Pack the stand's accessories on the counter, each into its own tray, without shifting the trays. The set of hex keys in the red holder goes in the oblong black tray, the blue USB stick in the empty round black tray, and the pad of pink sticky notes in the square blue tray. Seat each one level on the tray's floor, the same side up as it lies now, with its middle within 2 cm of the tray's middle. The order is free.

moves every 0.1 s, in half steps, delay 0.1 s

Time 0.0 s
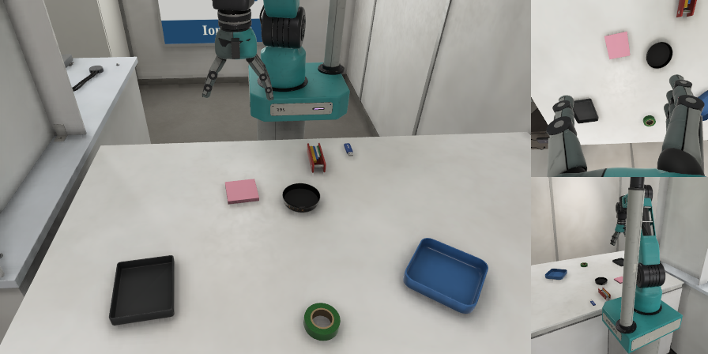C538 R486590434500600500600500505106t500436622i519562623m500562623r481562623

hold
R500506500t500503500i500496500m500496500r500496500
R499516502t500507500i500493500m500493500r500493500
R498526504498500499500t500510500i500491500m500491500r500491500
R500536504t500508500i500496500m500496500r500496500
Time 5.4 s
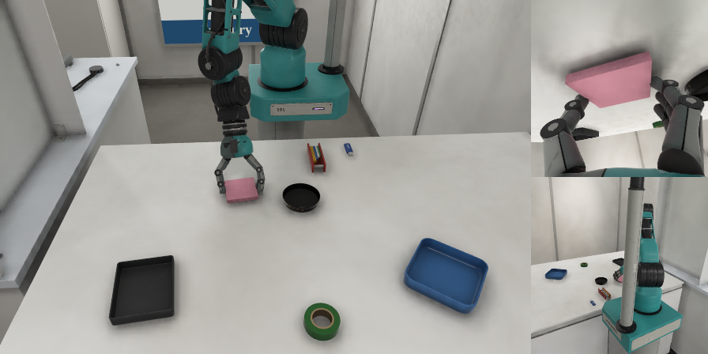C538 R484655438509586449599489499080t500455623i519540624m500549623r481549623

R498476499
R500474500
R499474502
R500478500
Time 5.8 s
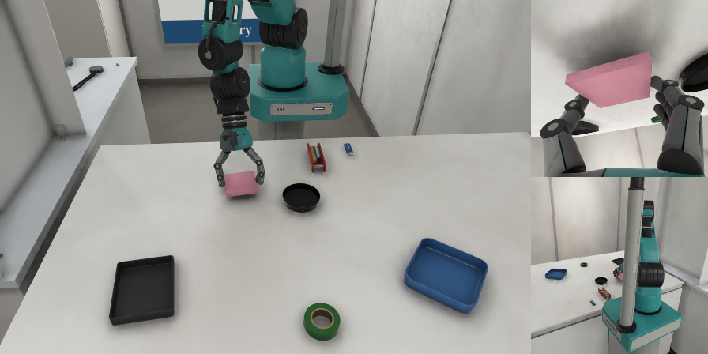C538 R484649438509586449599489500080t500455623i519540624m500549623r481549623

R500482500
R500488500
R500492500
hold
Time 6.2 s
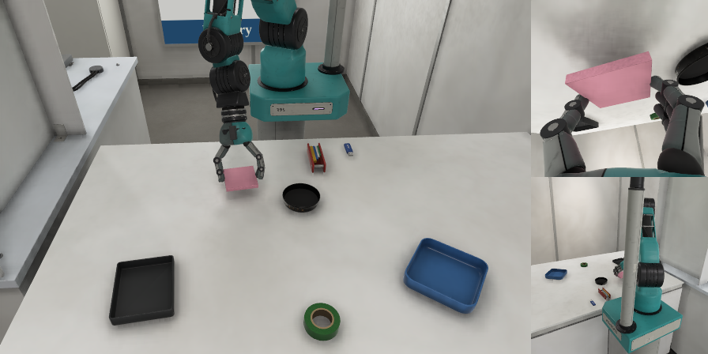C538 R484646438509586449599489499080t500455623i519540624m500549623r481549623

R500498500
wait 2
R506494497
R513486493
R519482490500498500500
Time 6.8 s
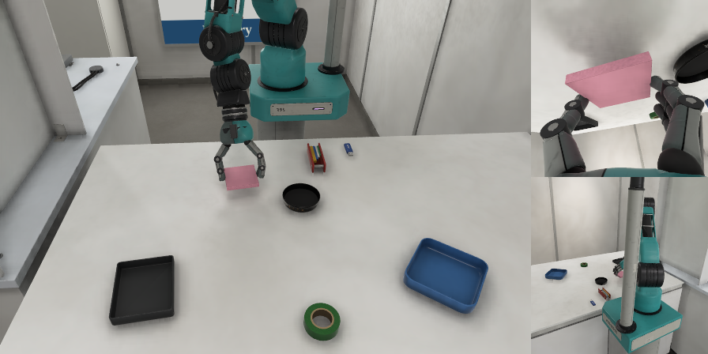C538 R486644438509586449599489500080t500455623i519540624m500549623r481549623

R525484486500494500500
R535482480500490500500
R543480473500488500500
R555482468500486500500
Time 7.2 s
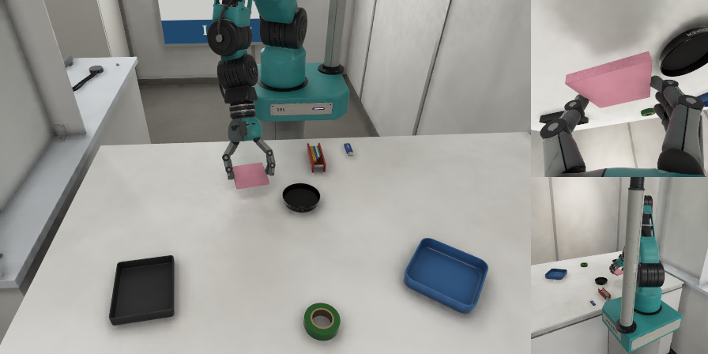C538 R493640433512586450599489506080t500455623i519540624m500549623r481549623

R561486464500484500500
R563490461500482500500
R562494458501482498500
R563494456501482498500
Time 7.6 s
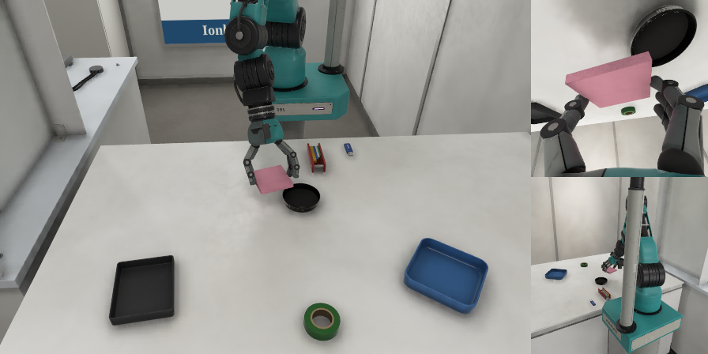C538 R505638426518586452598489517080t500455623i519540624m500549623r481549623

R563496456500482500500
R565496457500482500500
R565496457498482499500
R564496459498482499500
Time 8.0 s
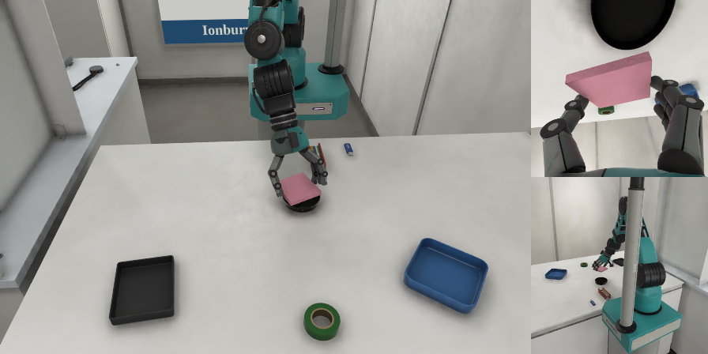C538 R519637416524586455595489530080t500455623i519540624m500549623r481549623

R561498460500482500500
R560500459500482500500
R561500460500484500500
R564500459500484500500
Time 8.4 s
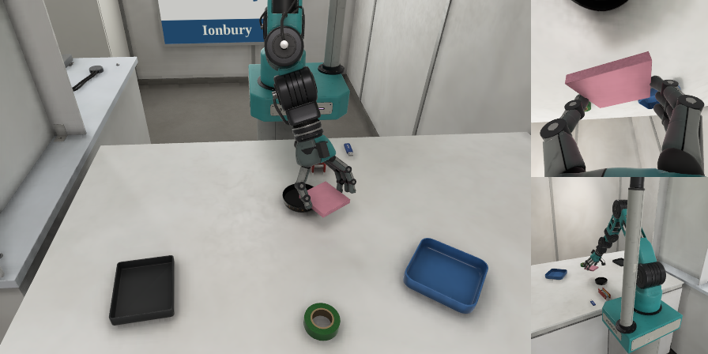C538 R533637407530586459590489543080t500455623i519540624m500549623r481549623

R565498457498484499500
R565500457498484499500
R566500460500484500500
R566504460500486500500
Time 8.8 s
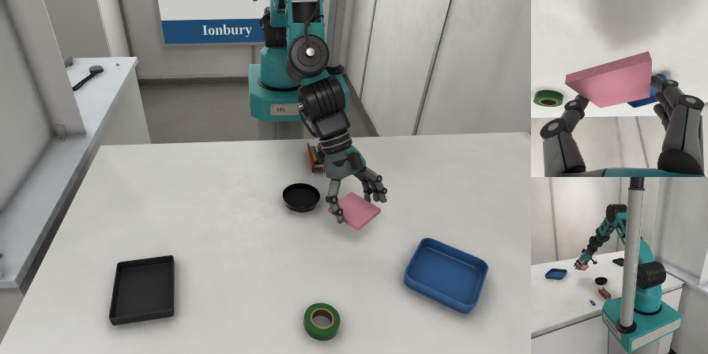C538 R548637398535586462584489554080t500455623i519540624m500549623r481549623

R564508459500486500500
R563508461500486500500
R563506461498486499500
R563508461498488499500
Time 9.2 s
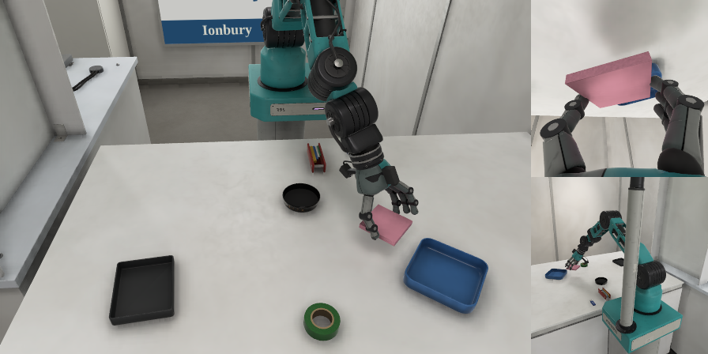C538 R564638389540586467577489563080t500455623i519540624m500549623r481549623

R563510461500490500500
R561514460500492500500
R559518461500494500500
R552518464
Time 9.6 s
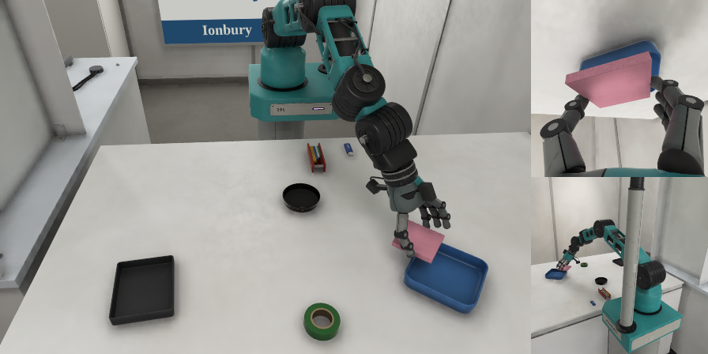C538 R576641381541586470573489568080t500455623i519540624m500549623r481549623

R549516471
R540518476498500499500
R531520480
R521518486
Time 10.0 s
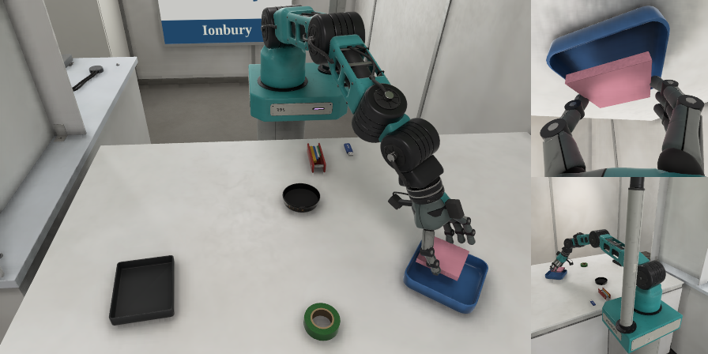C538 R585645375541586470572489568080t500455623i519540624m500549623r481549623

R512514490
R505508496
hold
hold
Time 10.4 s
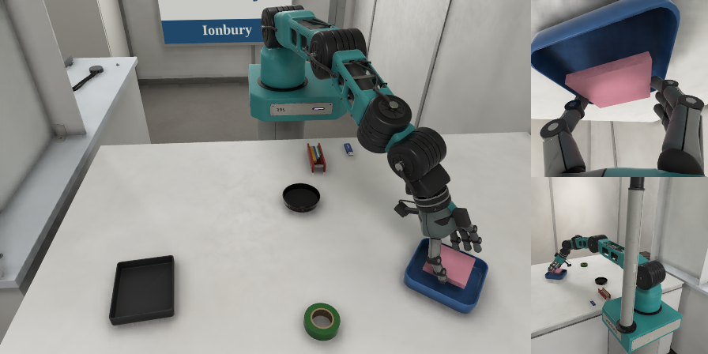C538 R588647373542586470572489568080t500455623i519540624m500549623r481549623

hold
R500502500
R502506501
R502510501
R502512501
R500516500
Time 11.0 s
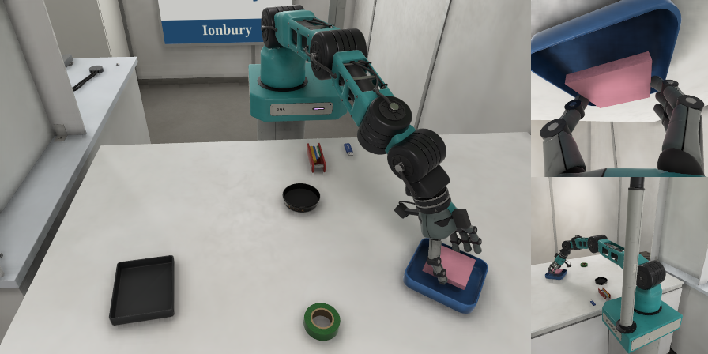C538 R588648373542586469572489568080t500455623i519540624m500549623r481549623

R501518498
R501518498
R501518498
R502518501
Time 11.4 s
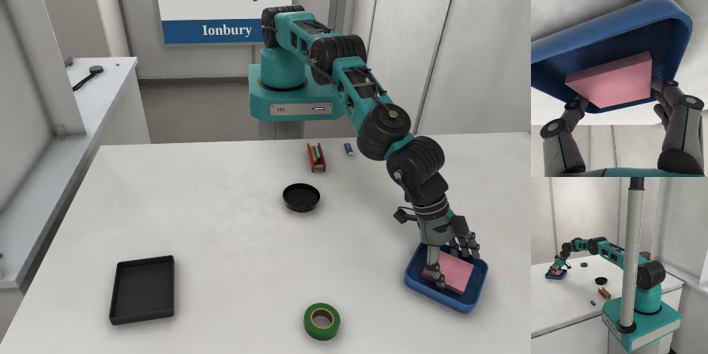C538 R588652373542586469572489568080t500455623i519540624m500549623r481549623

R502514501
R500510500
R500508500
hold
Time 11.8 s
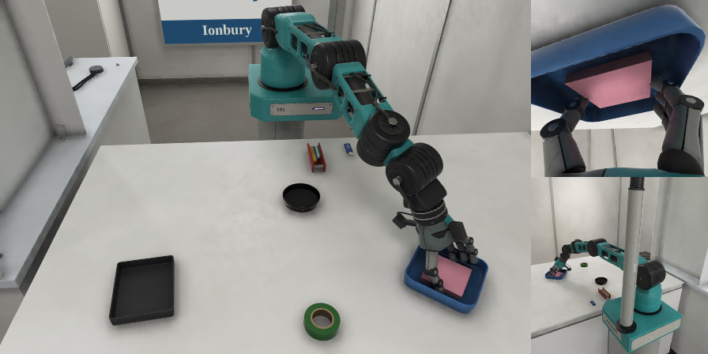C538 R588655373542586470572489568080t500455623i519540624m500549623r481549623

hold
Rt500496500i500508499
Rt500495500
Rt500495500i500508499
Rt500494499i500508499
Rt500494499
Rt500494499i500506499
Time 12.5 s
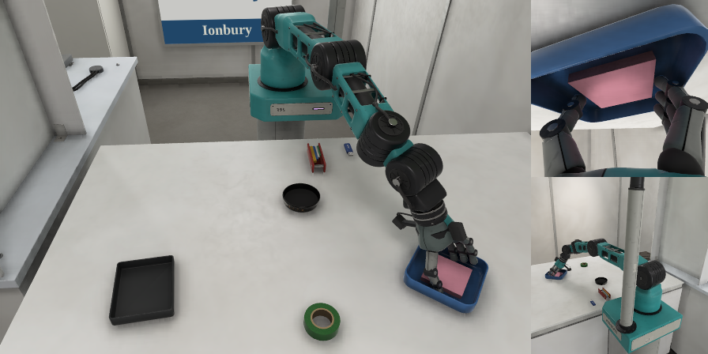C538 R588655373541586469572490568084t500450622i519548623m500549623r481549623

Rt500497500i500504500
Rt500500501i500502500
Rt500504501i500500501
hold
Rt500506500i500497500
Rt500507500
Rt500507500i500498500
R500500500t500507500
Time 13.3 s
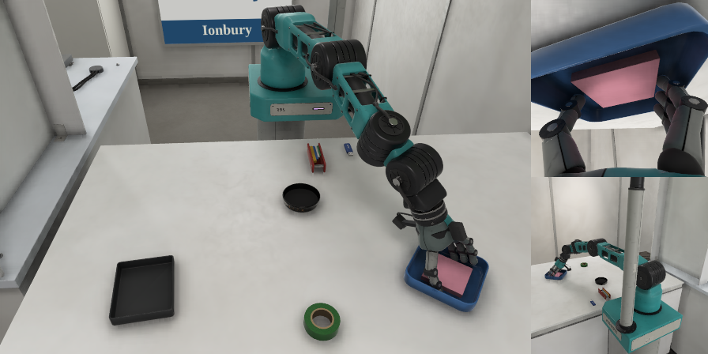C538 R588655373541586469572490568083t500451622i519547624m500549623r481549623

R500496500
R500488500t500503501
R500480500t500497500
R500476500t500494500
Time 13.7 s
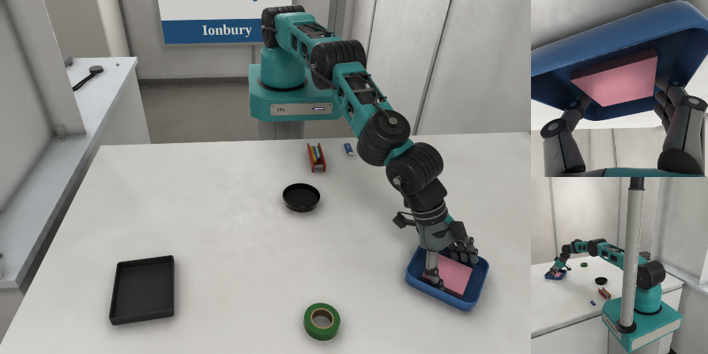C538 R588654373542586469572489568077t500457623i519547624m500549623r481549623

R498472499t500494499i500501500
R498472499
R500474500t500497499
R500480500
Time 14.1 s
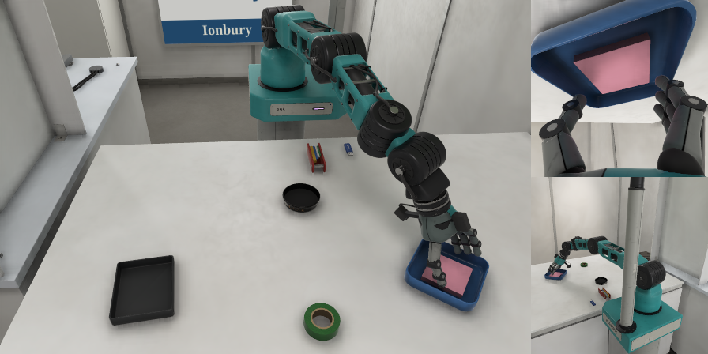C538 R588649373542586470572489568083t500452622i519547624m500549623r481549623

R500486500
hold
R500498500
hold
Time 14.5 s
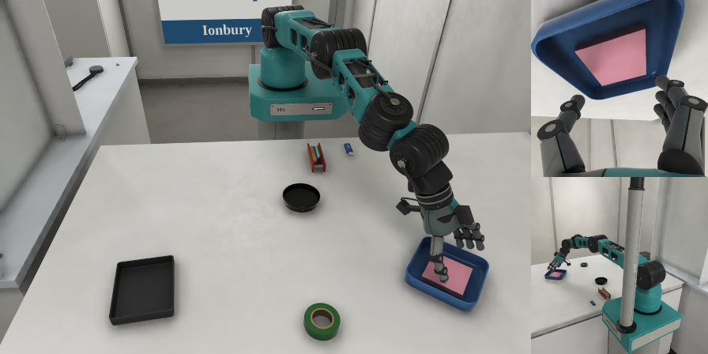C538 R588645373542586469572489568084t500450622i519547624m500549623r481549623

hold
R500492504t500503500i500500499m500498500r500498500
R498484512t500506500i500496499m500494500r500494500
R495478522t500509500i500493500m500491500r500491500
R492478532502502501500t500510500i500490500m500489500r500489500
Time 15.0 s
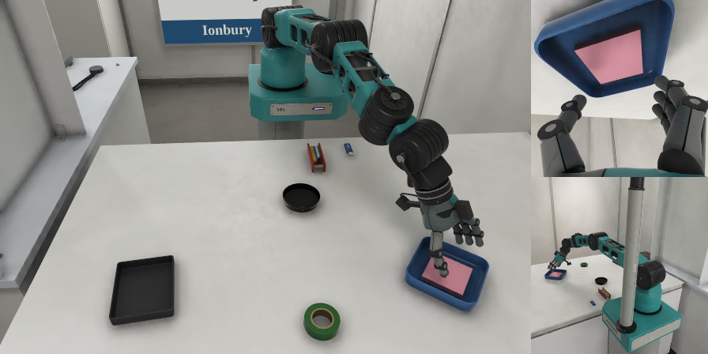C538 R588643375542586469572489568075t500455622i519544623m500544623r481544623

R488474545505504503500t500508500i500489500m500489500r500489500
R487472556507508504500t500506500i500488500m500489500r500489500
R485470569508512506500t500505500i500488500m500488500r500488500
R482474578510514507500t500506500i500488500m500488500r500488500
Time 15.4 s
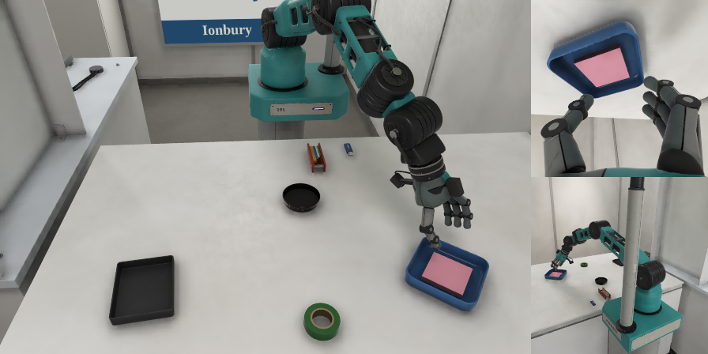C538 R585637388538588471576488563054t500462622i519531623m500531623r481531623

R477478583512516508500t500507500i500495500m500495500r500495500
R476484585513518509500t500509500i500495500m500495500r500495500
R477486587515518510500t500510500
R478490590515520510500t500502500i500498500m500498500r500498500
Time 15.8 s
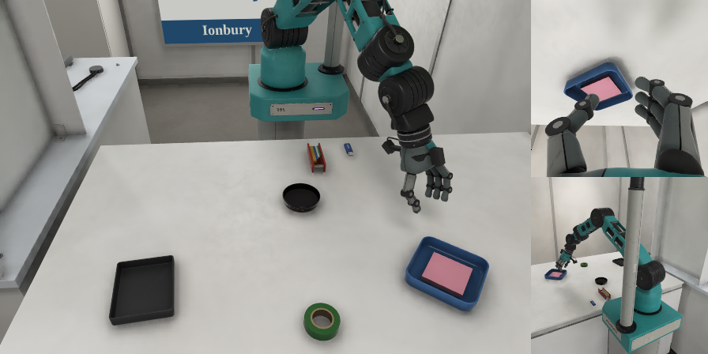C538 R580633404530592474584488553040t500469622i519524623m500524623r481524623

R480492591515520510500t500506499i500495499m500495499r500495499
R477494587515520510500t500503500i500499500m500499500r500499500
R476496585513518509500t500502500
R476496582513518509500t500506499i500498500m500497500r500497500
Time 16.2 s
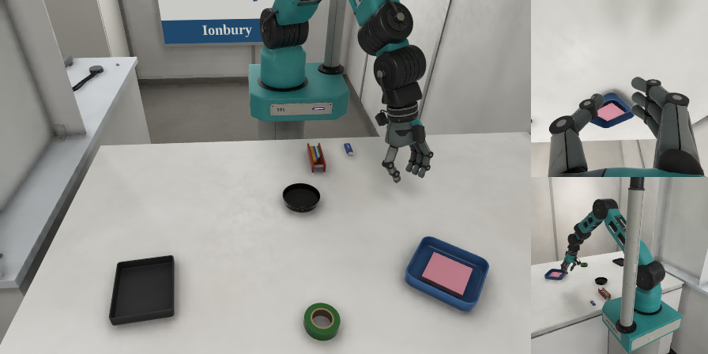C538 R574632426519596481592490537032t500474622i519521623m500521623r481521623

R477500583515518510500t500501500i500501500m500501500r500501500
R476504585515518510500t500502500i500499500m500499500r500499500
R477504587513518509500i500501500m500501500r500501500
R476504586512518508500m500501500r500501500
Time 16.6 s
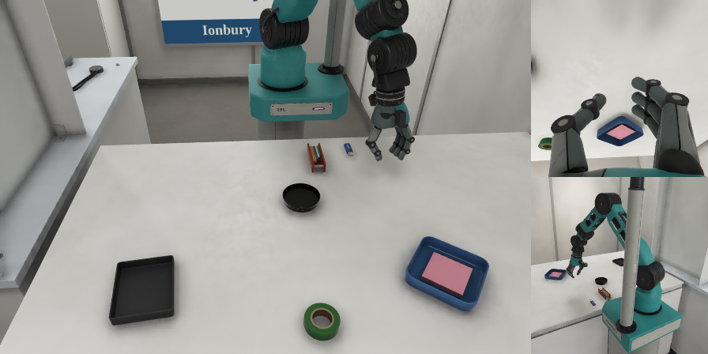C538 R570632442511599488596492525030t500476622i519521623m500521623r481521623

R478506586512516508500
R479510584512516508500
R482514583512514508500
R483520581510512507500
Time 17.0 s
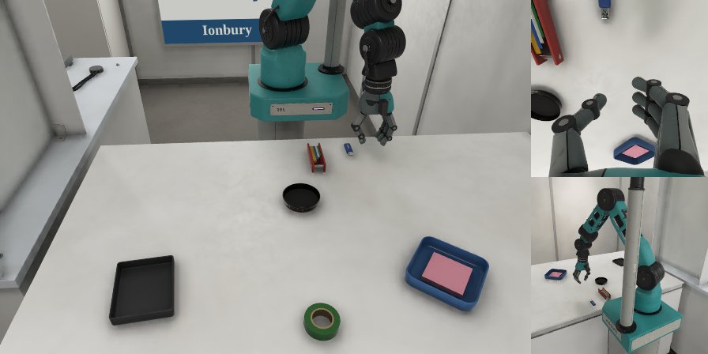C538 R565634461504600495599497512030t500477622i519521623m500522623r481522623

R485526582508510506500
R485532580505508503500
R487536568504504502500
R489538553
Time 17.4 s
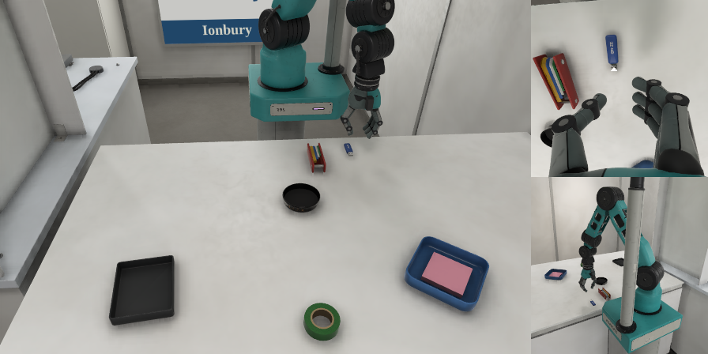C538 R561641480500600500600500505030t500477622i519521623m500522623r481522623

R490538537
R492536528
R496530516
R497522510
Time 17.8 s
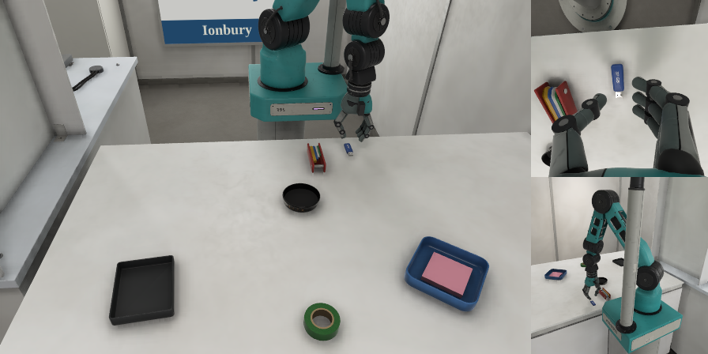C538 R559648487500600500600500505030t500477622i519521623m500522623r481522623

R500512504
hold
R500500500
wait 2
R500504500
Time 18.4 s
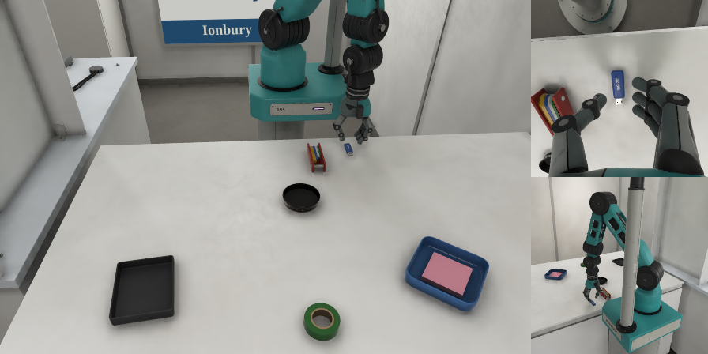C538 R559650488500600500600500505030t500477622i519521623m500522623r481522623

R498508499
R498512499
R497514501
R499518502
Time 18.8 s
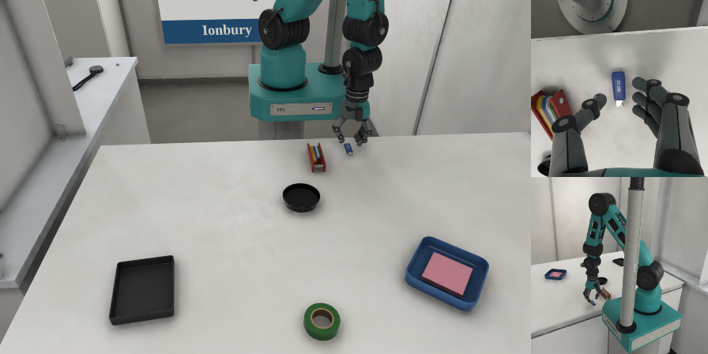C538 R559652487500600500600500505030t500477622i519521623m500522623r481522623

R502520501
R502518501
R503514499
R501512498
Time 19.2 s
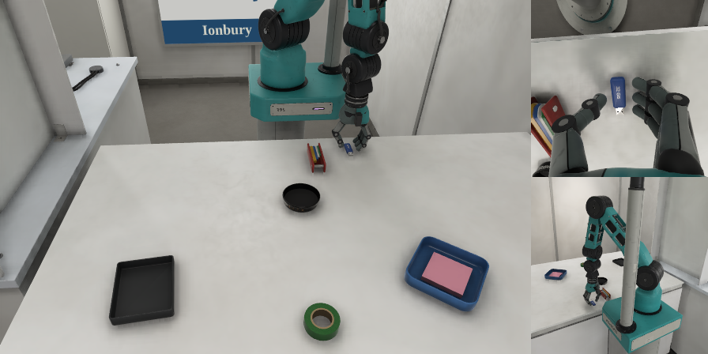C538 R559656488500600500600500505030t500477622i519521623m500522623r481522623

R501508498
R500504500
hold
hold
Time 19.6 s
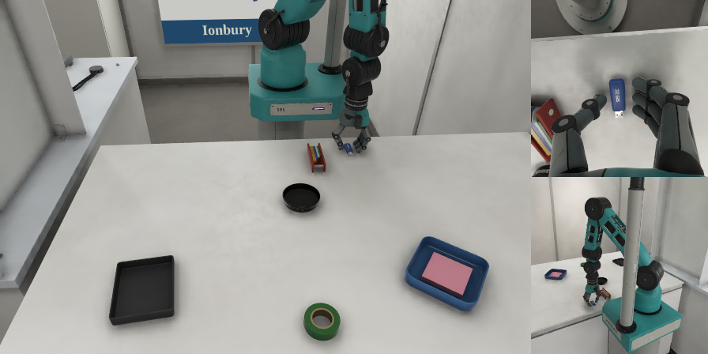C538 R559658488500600500600500505030t500477622i519521623m500522623r481522623

hold
Rt500503500i500497500m500497500r500497500
Rt500505500i500495500m500495500r500495500
hold
Rt500505500i500495500m500495500r500495500
Rt500504500i500495500m500495500r500495500
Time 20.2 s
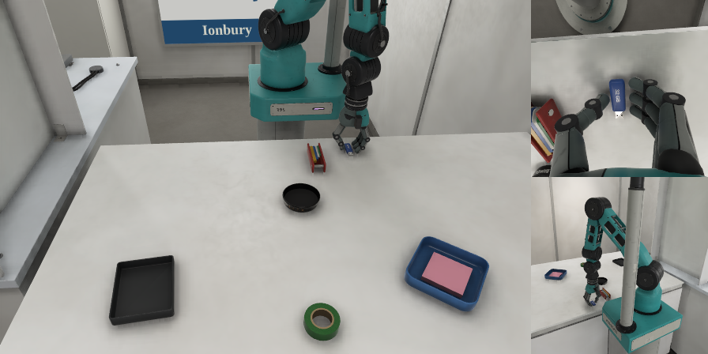C538 R559658488500600500600500505022t500481622i519517623m500518623r481518623

Rt500504500i500495500m500495500r500495500
Rt500504500i500495500m500495500r500495500
Rt500499500i500499500m500495500r500498500
Rt500503498i500499499m500499499
Rt500507498i500498499m500498499r500498499
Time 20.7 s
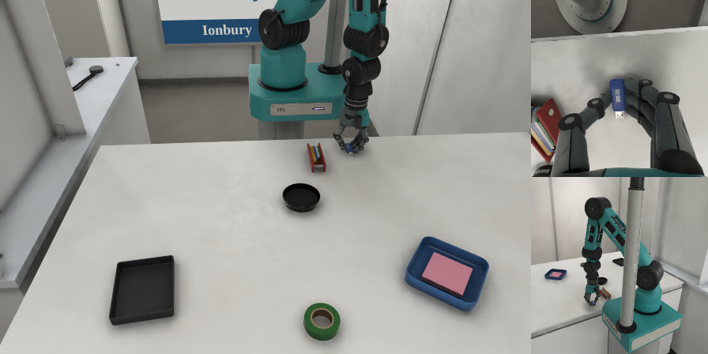C538 R559657488500600500600500505015t500483622i519513624m500513624r481513624

Rt500511496i500496498m500497498r500496498
Rt500510497
Ri500495499m500495499
Rm500495499
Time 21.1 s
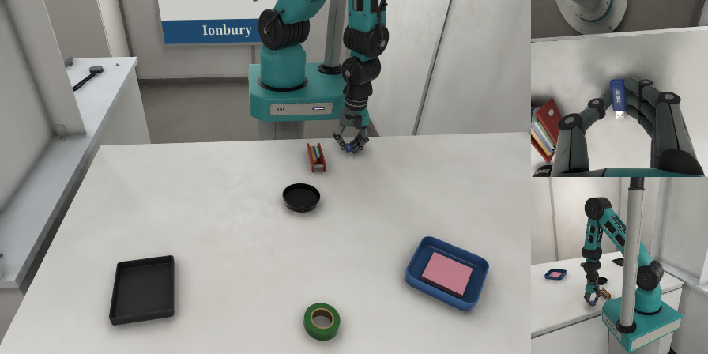C538 R559658488500600500600500505014t500484621i519513623m500513623r481513623

hold
Ri500495498m500495498r500495498
hold
hold
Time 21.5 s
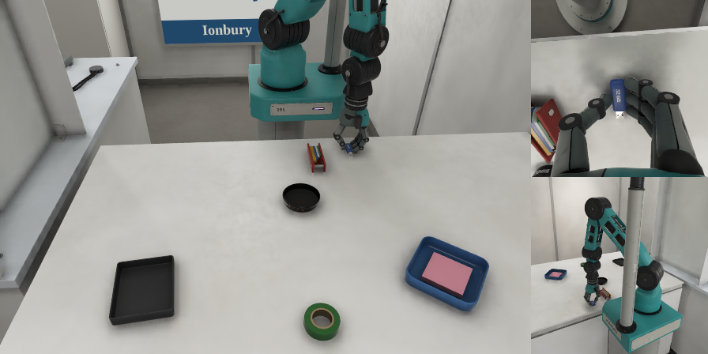C538 R559657488500600500600500505014t500485621i519513623m500513623r481513623

R498496499
R498492499
R500490500
R502490501
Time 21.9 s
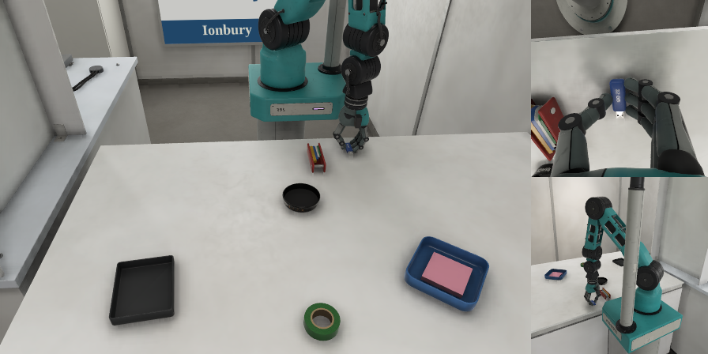C538 R559657487500600500600500505014t500484622i519513623m500513623r481513623

R501488503
R499486502
R500484500
R500484500
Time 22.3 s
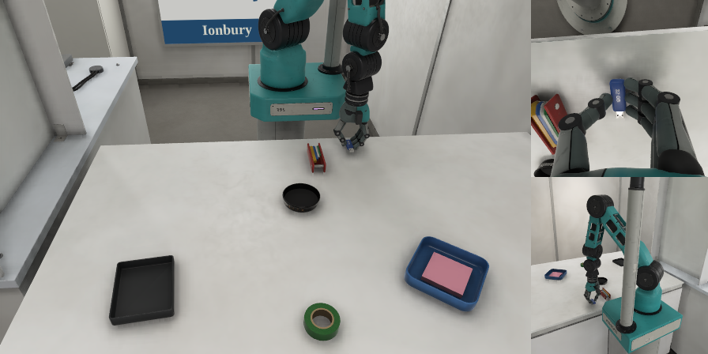C538 R559654488500600500600500505014t500484622i519513623m500513623r481513623

R500484500
R500486500
R500488500
R500490500
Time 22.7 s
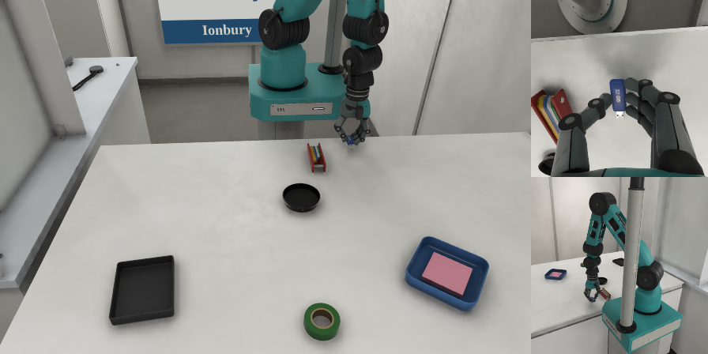C538 R559651488500600500600500505014t500484622i519513623m500513623r481513623

R500492500
R500494500
R500498500
hold
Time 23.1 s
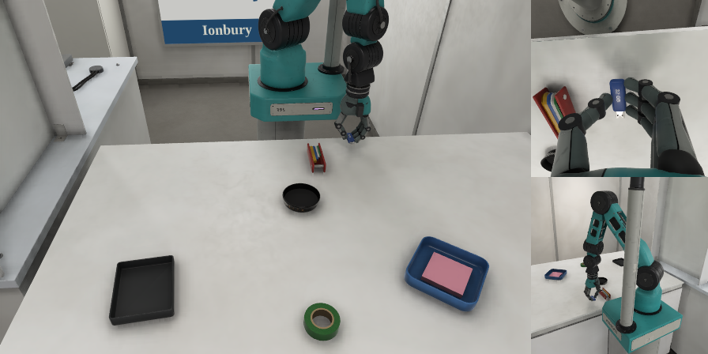C538 R559649488500600500600500505014t500484622i519513623m500513623r481513623

Rr500496500
hold
R499498497
R498492495
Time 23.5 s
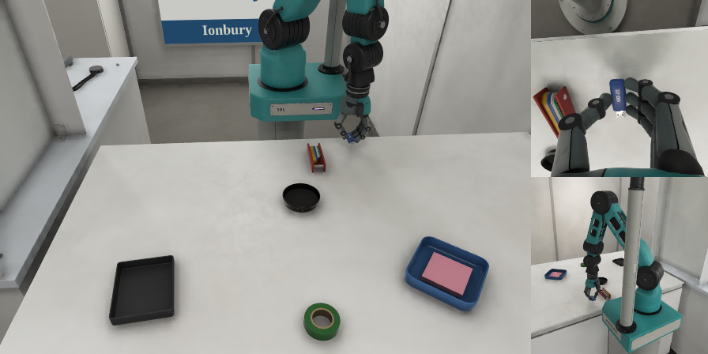C538 R559649488500600500600500505014t500484622i519513623m500513623r481513624

R495486488
R491482482
R486480475
R481480468
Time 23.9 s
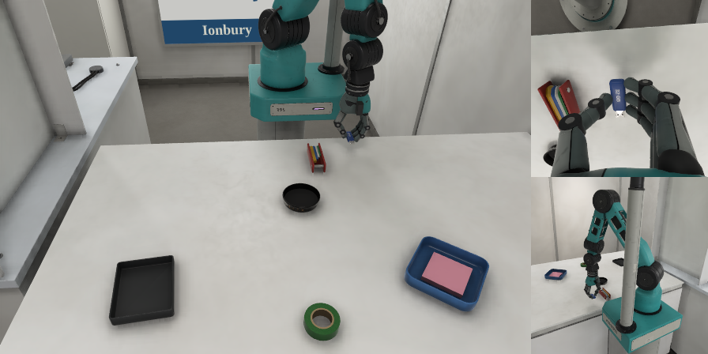C538 R558646485500600500600500505014t500484622i519513623m500513623r481513624

R474480459
R467480451
R464482448
R465488446i500496499r500495498
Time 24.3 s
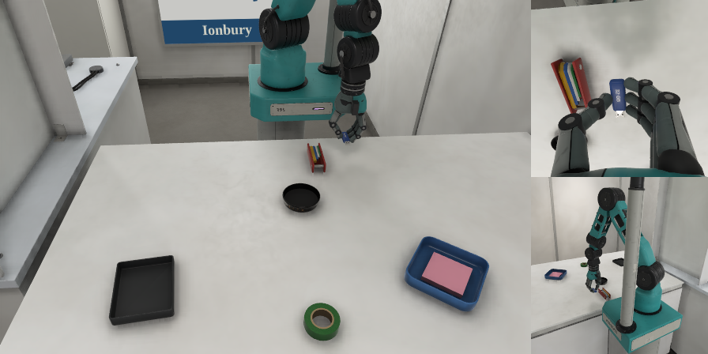C538 R551641475500600500600500505014t500484622i519513623m500513623r481513624

R465492446
R466494449
R466494449
R465496446
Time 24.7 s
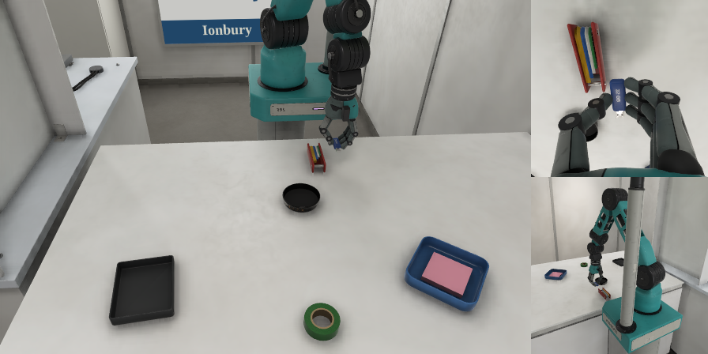C538 R544639464500600500600500505014t500484622i519513623m500513623r481513623

R461498444
R461502444
R462506447
R461510448
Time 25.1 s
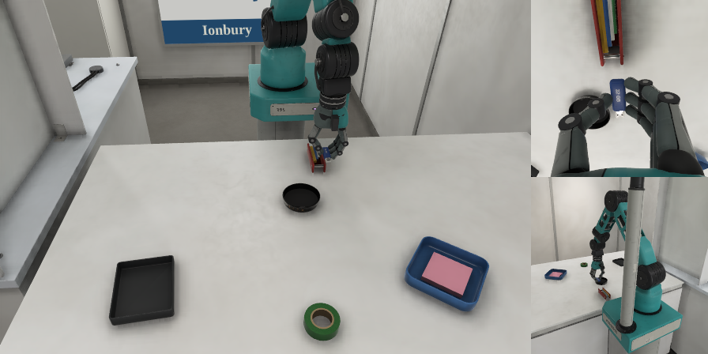C538 R535639451500600500600500505014t500484622i519513623m500513623r481513623

R461512448
R461516448
R464518452
R471520460
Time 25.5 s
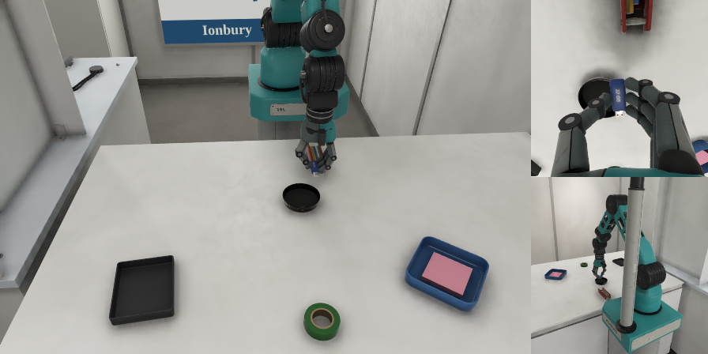C538 R527642440500600500600500505014t500484622i519513623m500513623r481513623

R478522468
R482522477
R485522485
R490520493
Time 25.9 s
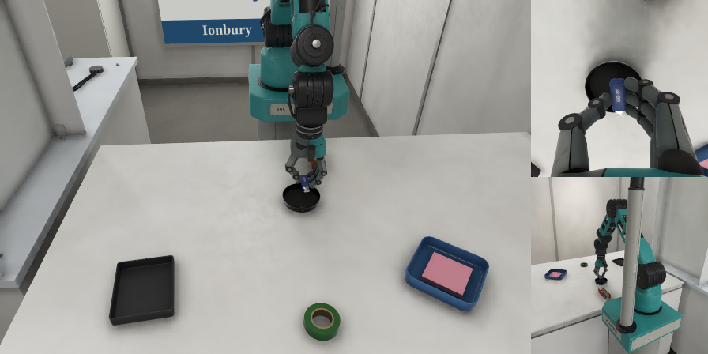C538 R522646434500600500600500505014t500484622i519513623m500513623r481513623

R496512495
hold
R500502500
hold
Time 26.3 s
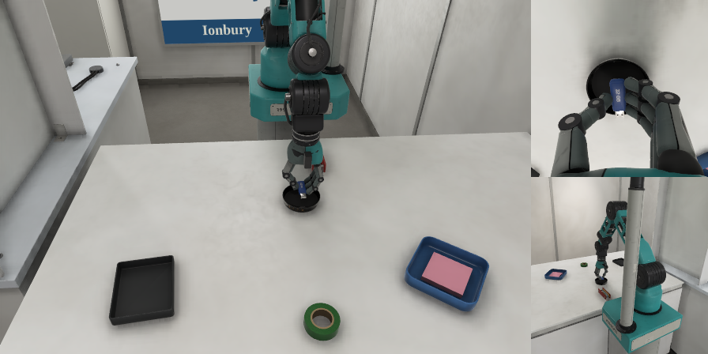C538 R521649433500600500600500505014t500484622i519513623m500513623r481513623

hold
R500502500
R499504502
R499508502
